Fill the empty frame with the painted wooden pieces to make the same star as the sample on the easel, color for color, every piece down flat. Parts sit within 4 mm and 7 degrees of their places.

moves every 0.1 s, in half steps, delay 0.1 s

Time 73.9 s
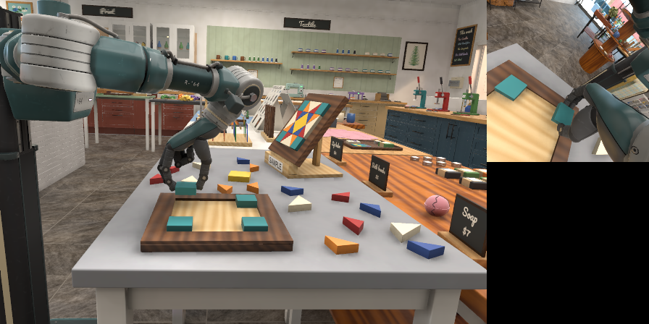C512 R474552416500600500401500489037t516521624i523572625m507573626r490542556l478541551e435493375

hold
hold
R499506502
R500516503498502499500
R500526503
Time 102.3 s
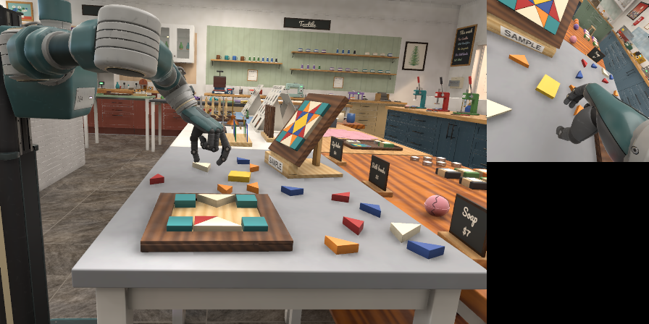C512 R478549480500600500600500504047t515515625i523578625m506578626r490540566l479539560e455487396

R479498614502418501500e522496542
R479502617500418500500e526494547
R478508612501422498500e525498549
R482524585503440500500
R488538552502462501500
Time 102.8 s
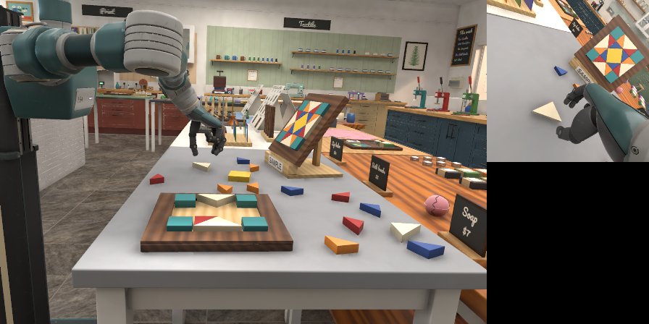C512 R474552505500600499580500561047t515515625i523578625m506578626r490540566l479539560e461486409

R496528524502482501500
hold
R499500502503500500500
hold
hold
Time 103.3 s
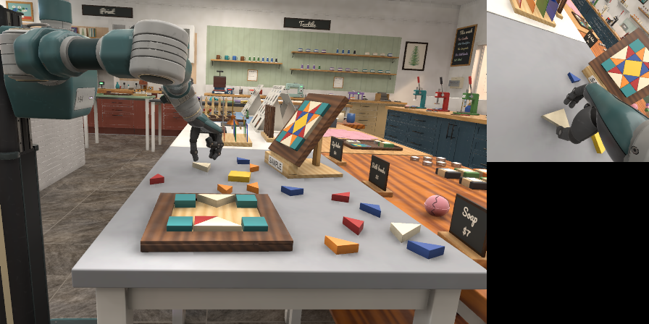C512 R473555507500600500574500567047t515515625i523578625m506578626r490540566l479539560e462489410

R499516502
R499528502
R499530502
R499520502
hold
